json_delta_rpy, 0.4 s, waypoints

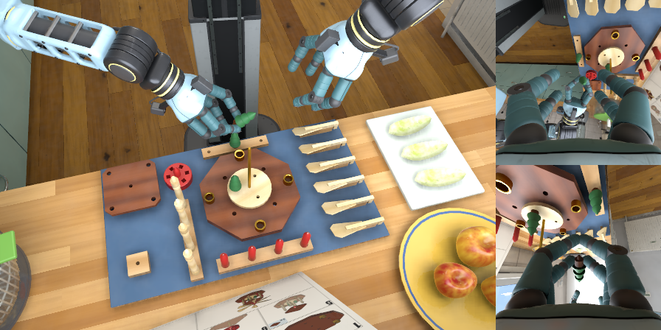R 443 -9 142, 13 66 -74, -98 20 0, 0, tips 19 -4 131, 19 8 131, -19 14 131, -19 -12 131. L 447 127 248, -16 -45 -88, 98 1 -18, 53, tips 19 35 131, 19 -34 131, -19 -34 131, -19 34 131. Base. Camera 886 -4 738, -51 4 -86, 8 100 0

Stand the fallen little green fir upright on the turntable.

{"right": {"position": {"x": 5.4, "y": 14.3, "z": 6.7}, "rotation": {"roll": 11.8, "pitch": -2.3, "yaw": -0.4}, "thumb": {"thumb_x": 0.0, "thumb_y": 7.2, "thumb_z": -3.3}, "index": {"index_x": 0.0, "index_y": -10.8, "index_z": -5.0}, "middle": {"middle_x": 0.0, "middle_y": -12.6, "middle_z": -4.7}, "ring": {"ring_x": 0.0, "ring_y": 12.5, "ring_z": -4.9}}, "left": {"position": {"x": -0.3, "y": -14.8, "z": -1.3}, "rotation": {"roll": -1.9, "pitch": 6.2, "yaw": 17.9}, "grip": 0.39, "thumb": {"thumb_x": 0.0, "thumb_y": -4.1, "thumb_z": 0.0}, "index": {"index_x": 0.0, "index_y": 3.4, "index_z": 0.2}, "middle": {"middle_x": 0.0, "middle_y": 3.4, "middle_z": 0.2}, "ring": {"ring_x": 0.0, "ring_y": -3.4, "ring_z": 0.2}}}
